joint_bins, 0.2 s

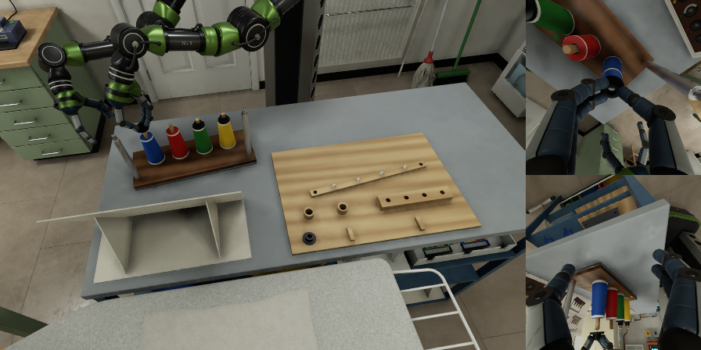R joints 24 48 56 42 -83 151, 715 -378 95, -11 41 -91, -96 -28 -1, 110, tips 0 -65 146, 12 62 147, -12 63 147. L joints -34 61 48 -13 -72 -162, 722 -173 186, 0 2 -100, 96 -27 0, 12, tips 0 15 145, 12 -15 147, -12 -15 146. Torso joints 597. Base. Camera 1182 448 813, -54 -27 -80, -40 92 -4

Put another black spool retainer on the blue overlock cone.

128 128 128 128 128 128 223 128 128 128 128 128 128 128 128 128 128 128 126 128 130 128 0 128 128 128 128 128 128 128 128 128 128 128 128 128
